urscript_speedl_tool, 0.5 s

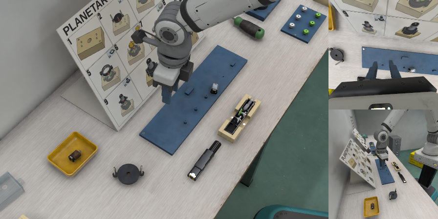R 43 856 671, 0 100 0, 40 1 92, 33. Base. Camera 955, 3 81 59, 100 -3 0

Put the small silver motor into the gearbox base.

speedl(in_tool([-0.103, 0.152, 0.039, 0.00, -0.01, -0.17]), a=5)
rq_move(179)
set_base([0.000, 0.000, 0.000])
